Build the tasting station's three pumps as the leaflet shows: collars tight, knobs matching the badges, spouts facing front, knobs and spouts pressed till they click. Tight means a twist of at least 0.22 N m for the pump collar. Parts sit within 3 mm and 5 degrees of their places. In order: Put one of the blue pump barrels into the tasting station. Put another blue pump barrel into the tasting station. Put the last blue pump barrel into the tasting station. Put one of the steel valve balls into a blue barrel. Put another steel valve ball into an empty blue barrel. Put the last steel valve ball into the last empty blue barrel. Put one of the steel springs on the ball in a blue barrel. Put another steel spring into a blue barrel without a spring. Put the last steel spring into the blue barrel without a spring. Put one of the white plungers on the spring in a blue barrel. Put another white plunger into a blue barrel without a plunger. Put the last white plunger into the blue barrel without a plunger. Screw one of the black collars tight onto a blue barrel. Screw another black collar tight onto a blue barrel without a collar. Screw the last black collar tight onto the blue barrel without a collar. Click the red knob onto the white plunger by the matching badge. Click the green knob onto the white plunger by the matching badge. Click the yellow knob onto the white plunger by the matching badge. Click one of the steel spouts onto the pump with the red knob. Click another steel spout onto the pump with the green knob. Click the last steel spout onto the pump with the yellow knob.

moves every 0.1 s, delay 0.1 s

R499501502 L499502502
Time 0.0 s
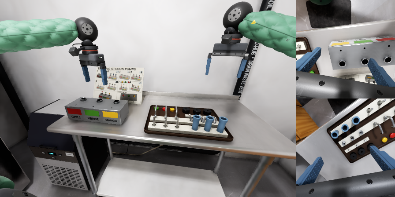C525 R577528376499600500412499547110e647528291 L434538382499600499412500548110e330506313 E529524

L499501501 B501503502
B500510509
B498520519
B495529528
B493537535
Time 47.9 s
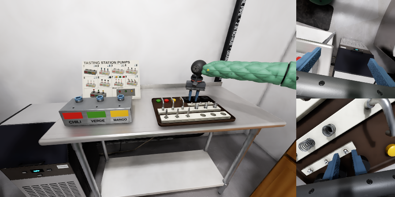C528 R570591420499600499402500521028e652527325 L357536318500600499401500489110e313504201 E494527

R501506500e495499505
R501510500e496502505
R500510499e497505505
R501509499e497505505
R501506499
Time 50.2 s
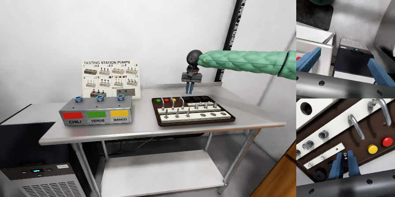C528 R557574417500600499402500521012e645518328 L357536318500600499401500489110e313504201 E494527

R457473492e473484518
R453475491e470484519
R452478490e468485519
R450479490e466485519
R451482490e466488519
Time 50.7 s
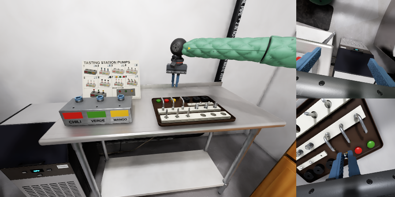C528 R533562413500600499402500521012e634510335 L358536318500600499401500489110e313504201 E494527

R451484491e463488519
R451485491e462488518
R450485490e460489518
R449488489e459490517
R449490489e457491516
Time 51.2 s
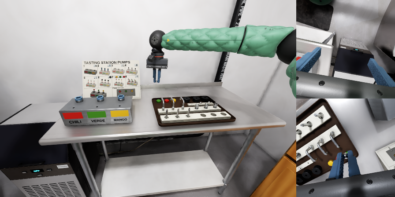C528 R505554408500600499402500521012e615502343 L358537318500600499401500489110e313504201 E494527

R449490490e456493516
R448490490e454494515
R448492490e453495514
R449494490e453496512
R448495489e451497511
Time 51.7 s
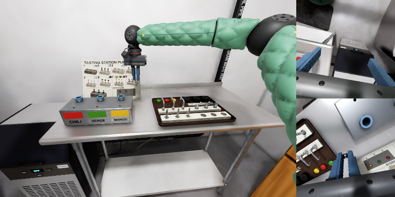C528 R476550403500600499402500521012e593496350 L358537318500600499401500489110e314503201 E494527

R447495489e449499510
R448497490e449501509
R448499489e448502508
R448500489e447503506
R448501490e446505504
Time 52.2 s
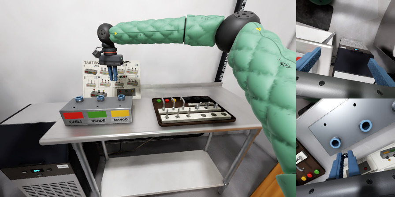C528 R446549398500600499402500521012e568494354 L358537318500600499401500489110e314503201 E494527

R450503490e447508503
R450504490e446510502
R453507491e448511501
R458509491e453512499
R464510492501500501500
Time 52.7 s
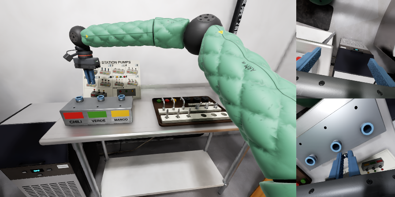C528 R418553393500600498402500521012e541495354 L359537318500600499401500489110e315503201 E494527

R469511493
R474513494
R480516495
R485518496
R490518496
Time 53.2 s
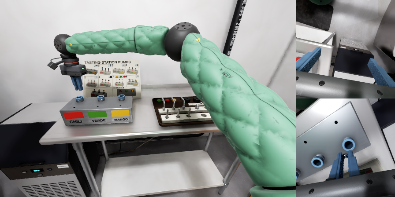C528 R403561390499600499402500521012e525501354 L359536318500600499401500489110e315502201 E494527

R496517498
R500515498
R501508498
hold
hold
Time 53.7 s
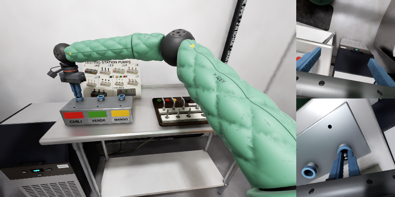C528 R401569389499600499402499521012e523505355 L359536317500600499401500489110e315502201 E494527

hold
hold
R502498499
R503498499
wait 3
R501498499500500500516
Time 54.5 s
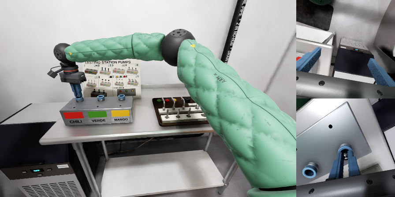C528 R401569389499600499402499521012e523505355 L359536318500600499401500489110e315502201 E494527

hold
hold
hold
R503495499
R505488500e494499498
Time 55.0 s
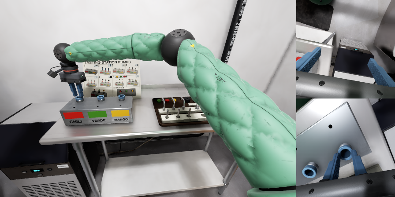C528 R401569389499600499402499521028e523505355 L359536318500600499401500489110e315502201 E494527

R511486500e500496498
R517488501
R525491503
R531493504
R538494506
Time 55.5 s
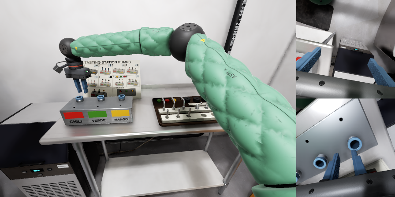C528 R410563391499600499402499521028e530501355 L359536318500600499401500489110e315502201 E494527

R545495506e533499505
R550495507e538498504
R553495507e540500503
R554496508e540502502
R554498509e540504501
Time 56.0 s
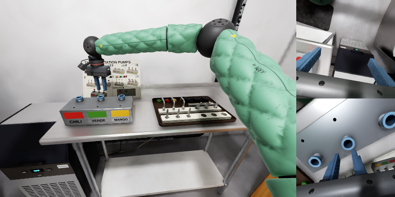C528 R435562395499600500402499521028e553498357 L359536317500600499401500489110e314503201 E494527

R553499509e540505500
R554500509e540506499
R554500508e540507498
R554501508e539507496
R555502508e539508495
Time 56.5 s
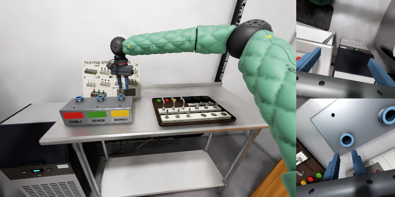C528 R464563400499600499402499521028e579499355 L358537318500600499401500489110e314503201 E494527

R554501508e537509494
R554502508e537510493
R554503508e536510491
R554504508e536511490
R554504507e534512490
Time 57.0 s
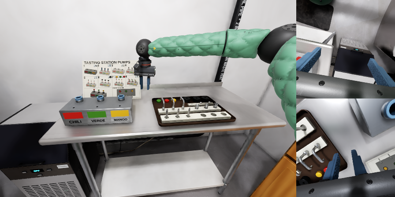C528 R494565406499600499402499521028e604502349 L358536318500600499401500489110e313503201 E494527

R554505507e533512489
R555506508e533513488
R554506508e531513487
R554507508e530514487
R553507508e528514487
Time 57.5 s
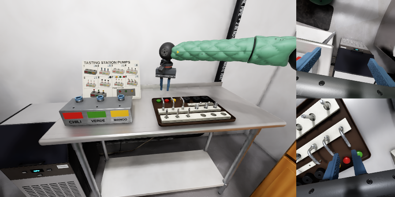C528 R523568411499600499402499521028e626508340 L358536318500600499401500489110e313504201 E494527

R554509508e527514486
R553510508e525515486
R551511508e523515487
R551513507e522515487
R551514506e520514487
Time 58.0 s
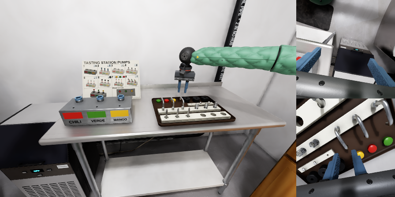C528 R555576416499600499402499521028e645517328 L358537318500600499401500489110e313504201 E494527

R549515507
R545516507
R539517505
R533516505
R528515504e506508496
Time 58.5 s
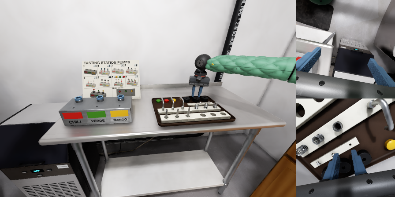C528 R576584419499600499402499521028e654524322 L357536318500600499401500489110e312504201 E494527

R523514502
R517511501
R511507501
R507504500
hold
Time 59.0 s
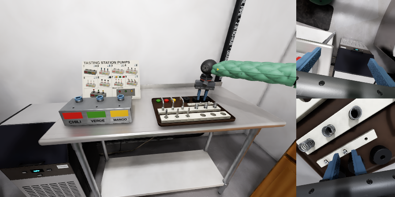C528 R585591421499600499402499521028e658528319 L357536318500600499401500489110e312504201 E494527

hold
hold
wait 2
R499499499
hold
hold
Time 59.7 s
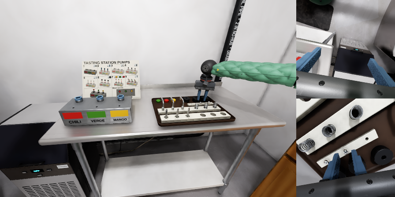C528 R585591421499600499402499521028e658528319 L357536318500600499401500489110e312504201 E494527

hold
R501504499
R501509499
R501511499
R501509500
R501507499
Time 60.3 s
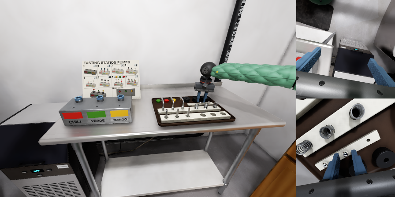C528 R585595421499600499402499521028e658529319 L357536318500600499401500489110e312504201 E494527

R501504499
R501501499
hold
hold
R500499499500500500472
hold
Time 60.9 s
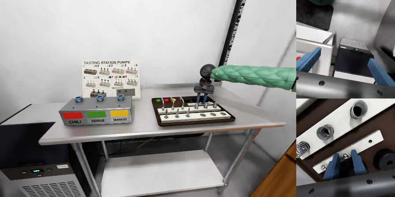C528 R586597421499600499402499521028e658530319 L357536318500600499401500489110e312504201 E494527

hold
hold
R500494498
R499484498
R495478498e494490504
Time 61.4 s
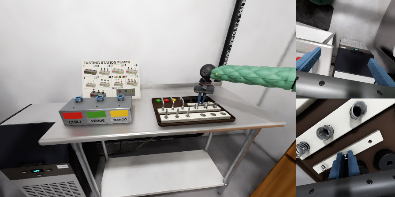C528 R585596421499600499402499521012e658530319 L357536318500600499401500489110e312504201 E494527

R488479497
R481481495
R474482494
R467481493
R462480492e481487516
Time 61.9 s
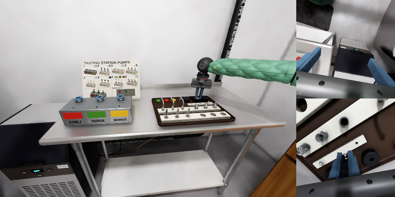C528 R577586420499600499402499521012e655525321 L357537318500600499401500489110e312504201 E494527

R456479491e477483518
R452478490e474484520
R450480490e472486521
R450481490e471486521
R451482490e470485520
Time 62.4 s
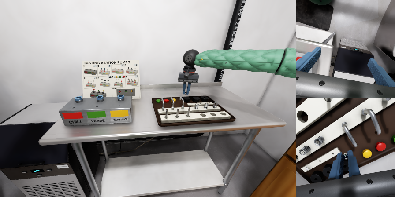C528 R552576415500600499402500521012e644517329 L358536318500600499401500489110e313504201 E494527

R452484490e469487520
R452485490e468489520
R451484489e465488520
R451485489e464488519
R451486489e463490519
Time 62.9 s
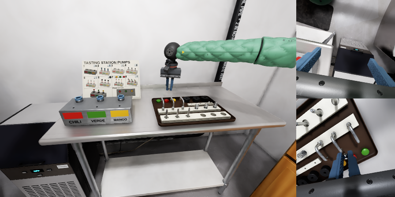C528 R525567410500600499402500521012e628508338 L358537318500600499401500489110e313504201 E494527

R450486489e462490518
R451486490e459489517
R451487491e458490516
R450488490e456492516
R450489490e455493515
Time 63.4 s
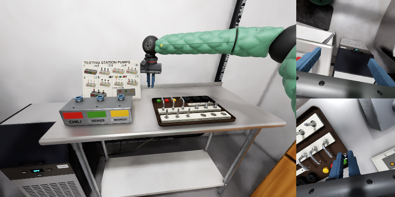C528 R497560404500600499402500521012e608501346 L358536318500600499401500489110e313503201 E494527

R449490490e453495515
R449492490e452495513
R449493489e451496512
R450494489e451498510
R450496489e450500509
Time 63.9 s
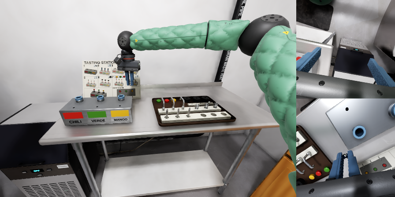C528 R468556399500600499402500521012e585496352 L358537318500600499401500489110e314503201 E494527

R452498490e451502508
R457500491e455504507
R461503491e458506506
R467505492e463507505
R473508493
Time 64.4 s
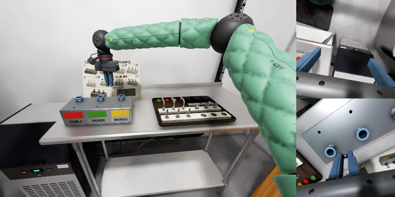C528 R442556394500600499402500521012e562495355 L359536318500600499401500489110e314503201 E494527

R477511494
R482514496
R487516497
R494517497
R498517498
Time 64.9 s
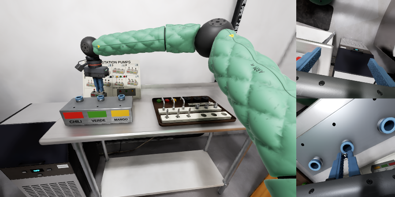C528 R430563392499600499402500521012e551498357 L359536318500600499401500489110e315503201 E494527

R501511499
R501503499
hold
hold
hold
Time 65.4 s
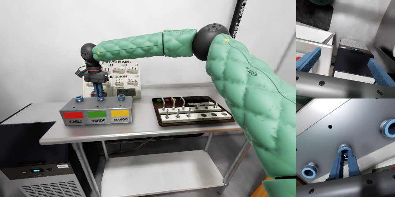C528 R429569392499600499402499521012e550501358 L359536317500600499401500489110e314503201 E494527

R502499499
R502499499500500500516
hold
hold
hold
R502497499
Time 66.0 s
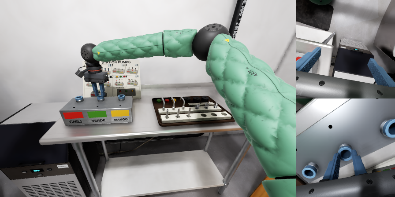C528 R429569392499600499402500521028e551501358 L359536318500600499401500489110e314503201 E494527

R504492500e495499499
R507486500
R513486501
R519491502
R527494504
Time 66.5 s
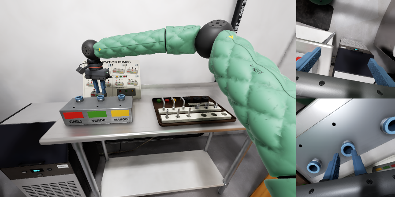C528 R432565392499600499402500521028e553498357 L359536318500600499401500489110e315503201 E494527

R535495505
R542496506e530500499
R547497506
R550497507
R553498509
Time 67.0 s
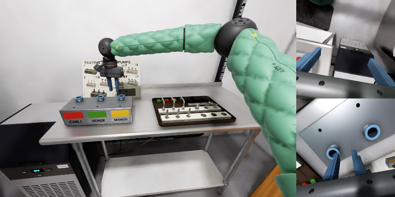C528 R451563396499600499402499521028e571498356 L359536318500600499401500489110e314503201 E494527

R553500509e538506495
R554501508e538505493
R553501508e537508493
R553503508e537510492
R555504508e537511491
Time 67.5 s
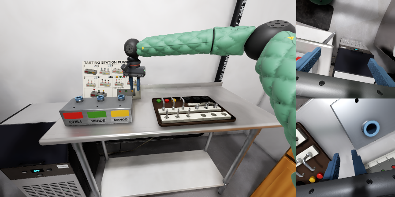C528 R480564401499600499402499521028e596500351 L358536318500600499401500489110e314503201 E494527

R554503508e535511490
R553504508e534511489
R553504508e533513489
R554505509e532513488
R553506508e531513487
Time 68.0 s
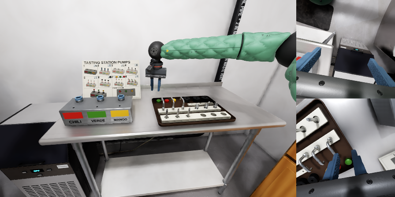C528 R510567406499600499402499521028e619505343 L358536318500600499401500489110e313504201 E494527

R553506508e530514486
R553507508e528514486
R554508509e527514486
R553508509e525514486
R554509508e525515485
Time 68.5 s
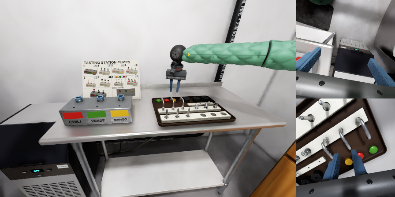C528 R538571412499600499402499521028e637512334 L358536318500600499401500489110e313504201 E494527

R553510508e522515486
R554510508e522515485
R553511508e519515487
R551511508e517515488
R549513508e514512489
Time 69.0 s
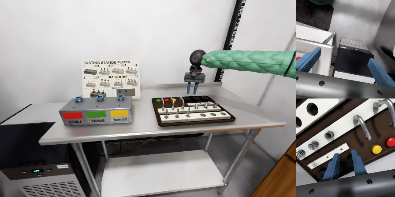C528 R567578417499600499402499521028e651520323 L358536318500600499401500489110e313504201 E494527

R545514507
R542514507
R536513505
R530512504
R525511503
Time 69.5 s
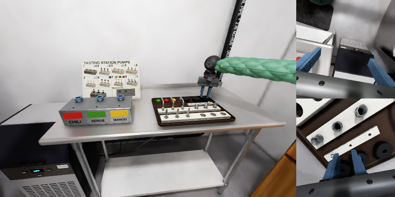C528 R591586421499600499402499521028e660527316 L357536318500600499401500489110e312504201 E494527

R519509502e502504499
R513506501e499501502
R508503500
R504501500
hold
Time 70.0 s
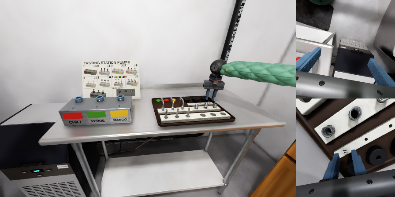C528 R601591423499600499402499521028e662530313 L357536318500600499401500489110e312504201 E494527

hold
hold
R499504499
R499509500
R500510500
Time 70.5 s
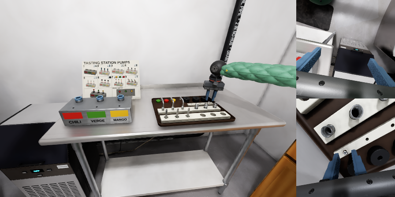C528 R601593423499600499402500521028e662530314 L357536318500600499401500489110e312504201 E494527

R501510500
R501507499
R500504499
hold
hold
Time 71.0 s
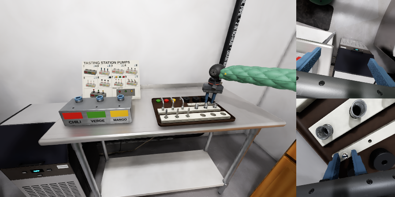C528 R601597423499600499402500521028e662532314 L357536318500600499401500489110e312504201 E494527

hold
R501498499500500500472
hold
hold
hold
R499495498
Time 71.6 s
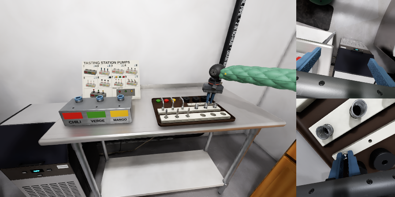C528 R601597423499600499402500521012e662532314 L357536318500600499401500489110e312504201 E494527

R497486498
R494482498
R489484497
R482486496e490491510
R476485495e489489510
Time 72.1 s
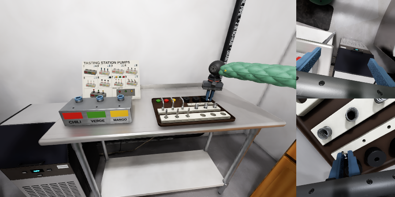C528 R598591423499600499402500521012e662530315 L357536318500600499401500489110e312504201 E494527

R469483493e488489511
R462482491e486490514
R457481490e483488516
R453481489e480487518
R451482489e478487519
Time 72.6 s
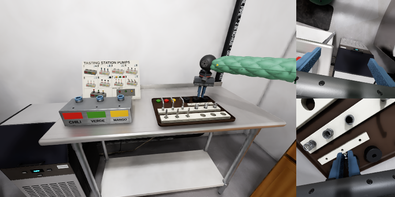C528 R579583419500600499402500521012e656524320 L357536318500600499401500489110e312504201 E494527

R451483489e477488520
R450483489e475487521
R451484489500500501500e473487521
R451485489e472486520
R452486489e470487520
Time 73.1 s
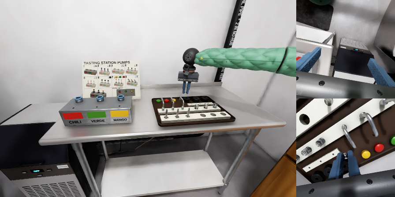C528 R552574413500600499402500521012e644516329 L358537318500600499401500489110e313504201 E494527

R452486490e468488521
R451487490e467489521
R451486490e465488521
R451487490e463489520
R451488489e462489519
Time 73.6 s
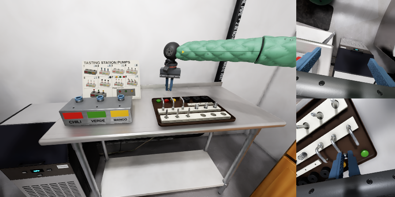C528 R524567408499600499402500521012e628507338 L358537318500600499401500489110e313504201 E494527

R452489489e461490518
R451488489e459490518
R452490489e459492517
R452492489e458493516
R450493488e455495516
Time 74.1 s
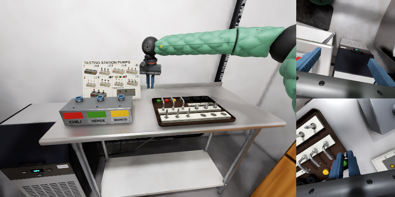C528 R496561403499600499402500521012e609500346 L358537318500600499401500489110e313503201 E494527

R453494488e457496514
R456496490e458497513
R463499492e462500511
R467502492e465502510
R472503493
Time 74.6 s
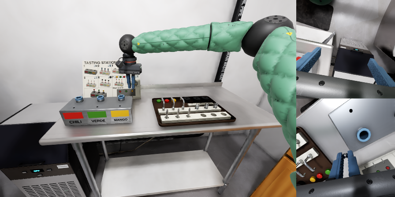C528 R471560397499600499402500521012e588496352 L358537318500600499401500489110e314503201 E494527

R477505494
R483509496
R488511497
R493513498
R498514498
